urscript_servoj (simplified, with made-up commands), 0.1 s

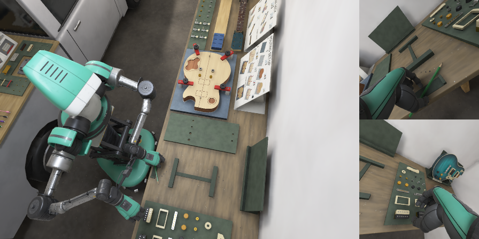R joints 116 92 -87 119 71 -86 51, 453 -416 207, 0 1 -100, 91 -42 -1, 28, tips 15 25 124, 21 68 125, 4 69 125, -12 69 122, -27 71 109. L joints 94 -4 -101 92 49 -86 101, 434 -169 4, 0 0 -100, -100 1 0, 13, tips 21 -24 125, 21 -64 125, 5 -40 64, -12 -73 121, -28 -89 109. Torso joints 232. Base. Camera 744 -434 1303, -16 40 -90, 97 22 -8
right: servoj([2.0262, 1.5981, -1.5153, 2.0849, 1.2444, -1.4978, 0.8862])
right: rq_move(181)
right: set_thumb([0.015, 0.025, 0.124])
right: set_index([0.021, 0.068, 0.125])
right: set_middle([0.004, 0.069, 0.125])
right: set_ring([-0.012, 0.069, 0.122])
right: set_little([-0.027, 0.071, 0.109])
left: servoj([1.6410, -0.0730, -1.7564, 1.6046, 0.8492, -1.4962, 1.7679])
left: rq_move(220)
left: set_thumb([0.021, -0.024, 0.125])
left: set_index([0.021, -0.064, 0.125])
left: set_middle([0.005, -0.040, 0.064])
left: set_ring([-0.012, -0.073, 0.121])
left: set_little([-0.028, -0.089, 0.109])
set_torso([0.232])
set_base([0.000, 0.000, 0.0000])

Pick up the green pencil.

right: servoj([2.0250, 1.5986, -1.5164, 2.0845, 1.2438, -1.4959, 0.8860])
right: rq_move(180)
right: set_thumb([0.015, 0.025, 0.125])
right: set_ring([-0.012, 0.070, 0.122])
right: set_little([-0.028, 0.072, 0.109])
left: servoj([1.6105, -0.0941, -1.7318, 1.5724, 0.8317, -1.5439, 1.7860])
left: rq_move(221)
left: set_thumb([0.020, -0.024, 0.125])
left: set_middle([0.005, -0.040, 0.063])
left: set_ring([-0.012, -0.072, 0.120])
left: set_little([-0.028, -0.091, 0.109])
set_base([0.000, 0.000, 0.0003])
